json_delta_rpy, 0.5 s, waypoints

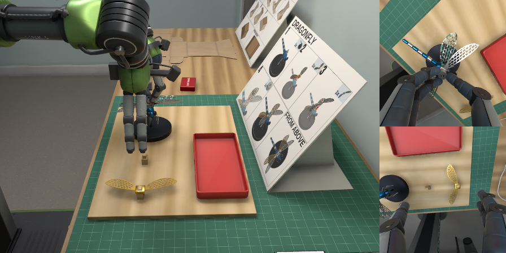R 491 -227 158, 0 0 -100, -1 -100 0, 126, tips 0 -75 146, 12 74 147, -12 74 147. L 495 -33 120, -1 0 -100, 72 -69 -1, 7, tips 0 15 145, 12 -12 146, -12 -7 147. Base. Camera 569 -835 544, 3 84 -54, 100 -4 0

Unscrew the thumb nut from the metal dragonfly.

{"right": {"position": {"x": 0.0, "y": 0.2, "z": 0.0}}, "left": {"position": {"x": 1.0, "y": 1.4, "z": 1.0}, "rotation": {"roll": 0.1, "pitch": -0.1, "yaw": -0.2}, "grip": 0.19, "thumb": {"thumb_x": 0.0, "thumb_y": 9.3, "thumb_z": 0.2}, "index": {"index_x": 0.0, "index_y": -9.2, "index_z": 0.2}, "middle": {"middle_x": 0.0, "middle_y": -13.8, "middle_z": -0.5}}}
